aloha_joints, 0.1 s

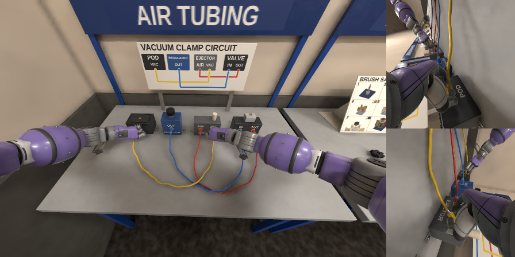R joints 71 42 -85 86 17 -7 -22, 600 -93 49, 86 1 -52, -2 100 -1, 2, tips 18 35 105, 18 58 107, 7 45 62, -10 43 55. L joints 81 57 -100 67 7 30 -8, 599 307 47, 86 -5 -51, 8 100 4, 3, tips 20 -33 107, 20 -57 107, 6 -45 62, -10 -43 55. Torso joints 497. Base. Head 2 45. Camera 129 3 543, 70 2 -71, 3 -100 0
[1.413, 0.991, -1.751, 1.163, 0.125, 0.528, -0.132, 0.03, 0.020, -0.033, 0.107, 0.020, -0.057, 0.107, 0.006, -0.045, 0.062, -0.010, -0.043, 0.055, 1.239, 0.729, -1.476, 1.503, 0.301, -0.123, -0.380, 0.02, 0.018, 0.035, 0.105, 0.018, 0.058, 0.107, 0.007, 0.045, 0.062, -0.010, 0.043, 0.055, 0.497, 0.000, 0.000, 0.000, 0.031, 0.789]

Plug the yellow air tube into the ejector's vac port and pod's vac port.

[1.418, 0.989, -1.754, 1.158, 0.124, 0.530, -0.126, 0.00, 0.019, -0.050, 0.098, 0.021, -0.042, 0.097, 0.007, -0.045, 0.062, -0.010, -0.043, 0.055, 1.222, 0.741, -1.463, 1.527, 0.292, -0.133, -0.381, 0.00, 0.017, 0.045, 0.100, 0.021, 0.045, 0.099, 0.007, 0.045, 0.062, -0.010, 0.043, 0.056, 0.497, 0.000, 0.000, 0.000, 0.032, 0.789]
